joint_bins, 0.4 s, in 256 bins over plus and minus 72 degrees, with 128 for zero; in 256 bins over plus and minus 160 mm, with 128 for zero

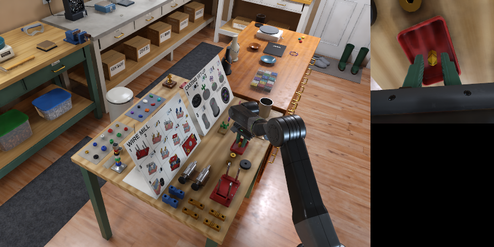R joints 21 64 47 0 69 64, 675 -310 31, 0 0 -100, 100 8 0, 26. Torso joints 478. Base. Camera 98 585 1064, 56 -49 -67, -62 -78 5

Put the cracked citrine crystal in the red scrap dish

128 115 134 128 135 128 122 128 128 128 128
